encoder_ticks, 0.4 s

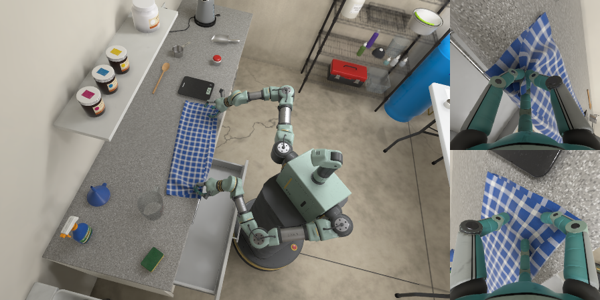R joints 82 136 -99 107 81 -42 -139, 130 -769 937, 46 -49 -74, -51 54 -67, 60, tips 0 -38 146, 33 19 147, -33 19 147. L joints 69 -20 -83 84 52 -88 -94, 464 -336 935, 56 -52 -64, 47 -43 77, 1, tips 0 9 148, 9 -4 149, -7 -3 149. Torso joints 334. Camera 765 154 2348, -34 -38 -86, -84 53 10
2985,3593,926,3267,2974,1573,462,60,0,-38,146,33,19,147,-33,19,147,2837,1823,1100,3009,2636,1047,976,1,0,9,148,9,-4,149,-7,-3,149,334

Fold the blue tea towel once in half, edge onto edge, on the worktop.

2988,3592,922,3265,2973,1575,461,64,0,-38,146,35,22,147,-34,22,146,2835,1822,1100,3011,2641,1038,982,47,0,-23,125,-31,18,112,31,18,112,334
